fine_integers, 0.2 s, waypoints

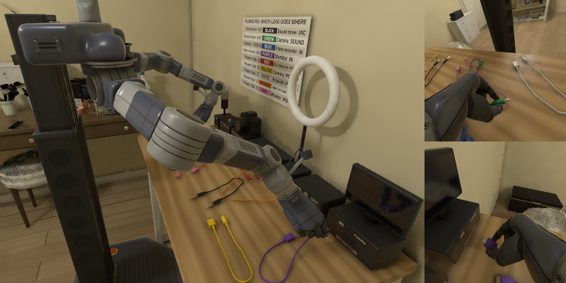R 555 -486 61, 50 1 -87, 2 -100 0, 5, tips 18 32 124, 16 58 125, 6 45 62, -10 43 55, -22 42 51. L 397 291 68, -26 22 -94, 64 77 0, 0, tips 16 -36 124, 16 -58 125, 6 -45 62, -10 -42 56, -22 -42 51. Base. Camera 131 -900 567, 27 87 -43, 96 -29 0
55539,-48564,6093,-30339,-334,-8111,529,1819,3151,12432,1611,5827,12464,644,4533,6230,-1047,4334,5544,-2186,4153,5052,39727,29147,6770,-9561,-26399,-1709,31,1575,-3590,12442,1603,-5759,12546,649,-4482,6229,-1002,-4246,5614,-2185,-4164,5086,0,0,0

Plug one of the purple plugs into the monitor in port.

55540,-48557,6101,-30337,-330,-8115,0,2234,6919,10586,2374,2181,10193,636,4454,6278,-1072,4368,5517,-2108,4069,5114,39710,29125,6789,-9562,-26402,-1703,0,1783,-5879,11543,1961,-3717,11648,646,-4489,6228,-1012,-4266,5595,-2121,-4179,5150,11,-1,5
